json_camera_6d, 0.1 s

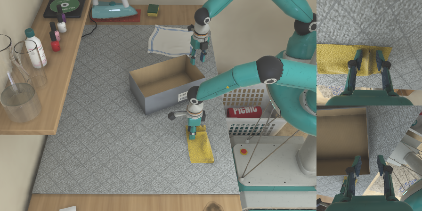R 185 -214 1551, -1 68 73, 90 -31 30, 40. L 144 118 1433, -1 67 74, -6 -74 67, 33. Camera 1151, 1 -68 -74
{"right": {"position": [0.185, -0.214, 1.551], "rotation": [-0.426, -0.665, 0.613, 0.905, -0.307, 0.295], "gripper": 0.040}, "left": {"position": [0.144, 0.118, 1.433], "rotation": [-0.998, 0.040, -0.046, -0.061, -0.737, 0.673], "gripper": 0.033}}

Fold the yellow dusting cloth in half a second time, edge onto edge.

{"right": {"position": [0.185, -0.215, 1.551], "rotation": [-0.426, -0.666, 0.613, 0.905, -0.307, 0.295], "gripper": 0.040}, "left": {"position": [0.145, 0.118, 1.437], "rotation": [-0.998, 0.042, -0.044, -0.061, -0.733, 0.677], "gripper": 0.040}}
